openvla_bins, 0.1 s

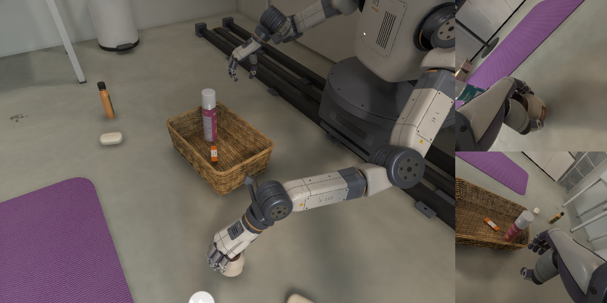R 58 -282 1167, 0 74 67, -98 15 -16, 44, tips 15 17 124, 21 76 125, 4 76 125, -13 77 122, -28 79 109. L 3 272 829, 0 74 67, 94 -23 26, 58, tips 16 -10 124, 21 -79 125, 4 -86 125, -13 -84 121, -28 -78 109. Base. Camera 817, 0 -74 -67

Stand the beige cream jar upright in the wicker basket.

128 128 128 128 128 128 118 128 128 128 128 128 128 128 128 128 128 128 128 128 128 128 128 110 129 128 126 126 113 128 128 128 128 128 128 128 128 128 128 128 128 128 128 128 128 128 128
